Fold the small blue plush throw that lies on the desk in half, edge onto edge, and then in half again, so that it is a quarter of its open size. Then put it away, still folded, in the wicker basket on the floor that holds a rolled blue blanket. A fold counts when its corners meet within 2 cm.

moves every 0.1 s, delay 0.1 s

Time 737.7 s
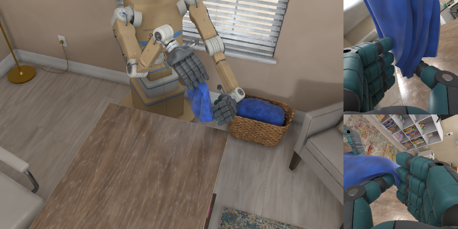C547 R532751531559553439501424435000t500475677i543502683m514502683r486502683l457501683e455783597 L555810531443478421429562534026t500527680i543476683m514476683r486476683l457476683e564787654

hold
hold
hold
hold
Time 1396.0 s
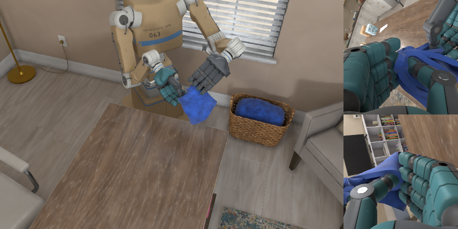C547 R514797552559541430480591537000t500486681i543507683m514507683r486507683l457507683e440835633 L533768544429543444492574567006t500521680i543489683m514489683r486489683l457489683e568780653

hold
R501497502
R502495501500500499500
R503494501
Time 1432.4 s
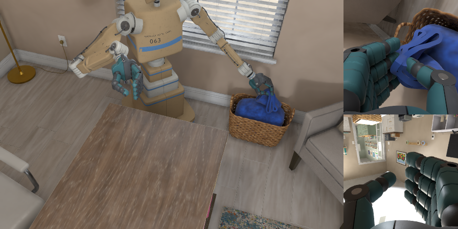C547 R457753517529514405596500530017t500477680i543520684m514520684r486520684l457520684e375790607 L681914690576562482435574483004t500518679i543489683m514489683r486489683l457489683e581841761

L504490503497492500500
L504490504497492500500
L504491505497492499500
L504491505497491499500
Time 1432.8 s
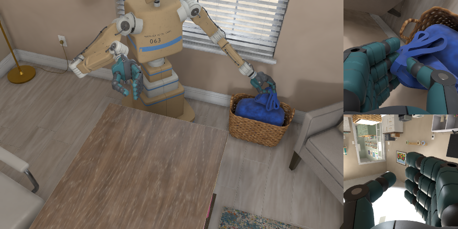C547 R457753517529514405596500529017t500477680i543520684m514520684r486520684l457520684e375790607 L683911692578561488438573472004t500518679i543489683m514489683r486489683l457489683e582841760

L504491506496491499500
L504491506496492499500
L504492507497492499500
L504492506497492500500
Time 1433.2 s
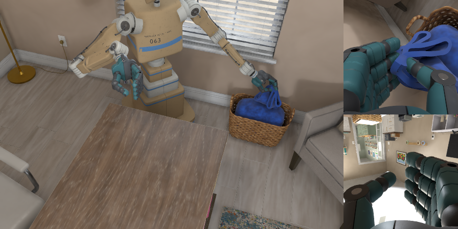C547 R457753517529514405596500529017t500477680i543520684m514520684r486520684l457520684e375790607 L685908694580560495443572461004t500518679i543489683m514489683r486489683l457489683e584840759

L503493507497491500500
L502493507497491499500
L502494508497492499500
L502494509498492499500
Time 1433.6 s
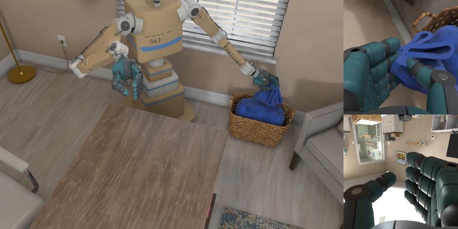C547 R457753517529514405596500529017t500477680i543520684m514520684r486520684l457520684e375790607 L687906697580560502449570451004t500518679i543489683m514489683r486489683l457489683e585840758

L501495510498491499500
L501495510497491500500
L501496511497491500500
L500496511498491499500
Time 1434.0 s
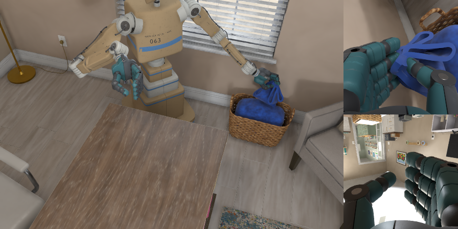C547 R457753517529514405596500530017t500477680i543520684m514520684r486520684l457520684e375790607 L688905702579560510456568442004t500518679i543489683m514489683r486489683l457489683e586839757

L499497512498491499500
L499498512498492499500
L500498511498492499500
L500498507
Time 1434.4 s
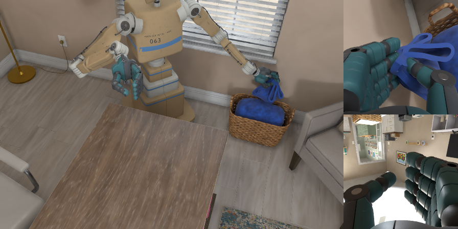C547 R457753517529514405596500530017t500477680i543520684m514520684r486520684l457520684e375790607 L688905707578560518464567435004t500518679i543489683m514489683r486489683l457489683e586839757

L499497502
hold
hold
hold
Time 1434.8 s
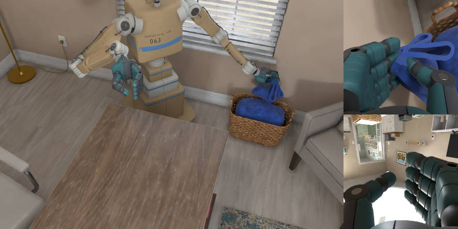C547 R457753517529514405596500529017t500477680i543520684m514520684r486520684l457520684e375790607 L687905707578560519465567434004t500518679i543489683m514489683r486489683l457489683e586839757

hold
L500498500
L500499500
hold
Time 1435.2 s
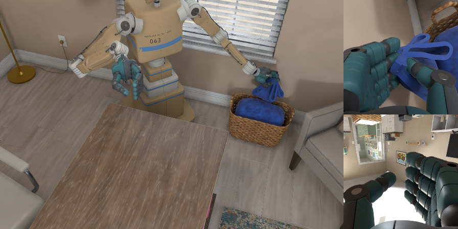C547 R457753517529514405596500530017t500477680i543520684m514520684r486520684l457520684e375790607 L688905707578560519465567434004t500518679i543489683m514489683r486489683l457489683e586839756

hold
hold
hold
hold
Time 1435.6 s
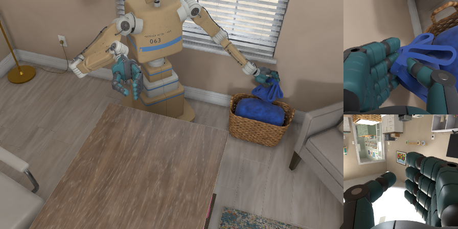C547 R457753517529514405596500530017t500477680i543520684m514520684r486520684l457520684e375790607 L688905707578560519465567434004t500518679i543489683m514489683r486489683l457489683e586839756

hold
hold
hold
hold
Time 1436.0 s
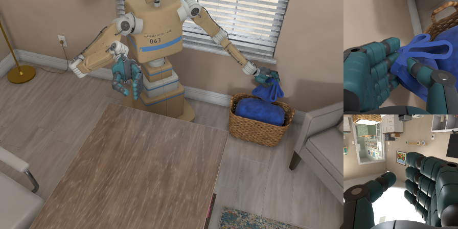C547 R457753517529514405596500530017t500477680i543520684m514520684r486520684l457520684e375790607 L688905707578560519465567434004t500518679i543489683m514489683r486489683l457489683e586839756

hold
hold
hold
hold
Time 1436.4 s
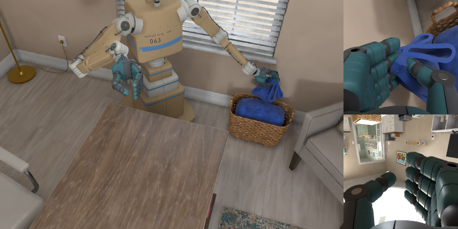C547 R457753517529514405596500530017t500477680i543520684m514520684r486520684l457520684e375790607 L688905707578560519465567434004t500518679i543489683m514489683r486489683l457489683e586839756

hold
hold
hold
hold
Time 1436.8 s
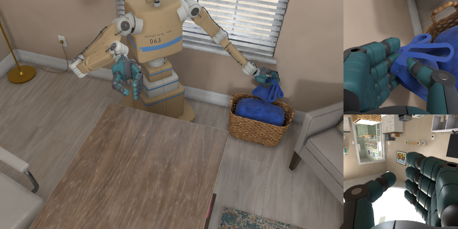C547 R457753517529514405596500530017t500477680i543520684m514520684r486520684l457520684e375790607 L688905707578560519465567434004t500518679i543489683m514489683r486489683l457489683e586839756

hold
hold
hold
hold
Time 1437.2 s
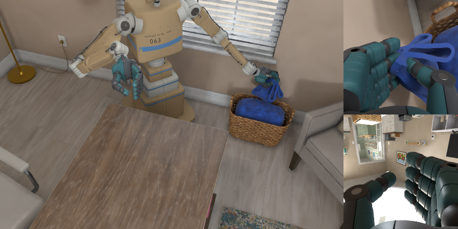C547 R457753517529514405596500530017t500477680i543520684m514520684r486520684l457520684e375790607 L688905707578560519465567434004t500518679i543489683m514489683r486489683l457489683e586839756

hold
hold
hold
hold
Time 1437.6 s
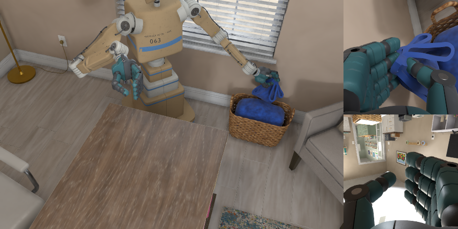C547 R457753517529514405596500530017t500477680i543520684m514520684r486520684l457520684e375790607 L688905707578560519465567434004t500518679i543489683m514489683r486489683l457489683e586839756

hold
hold
hold
hold
L502492498499500501500
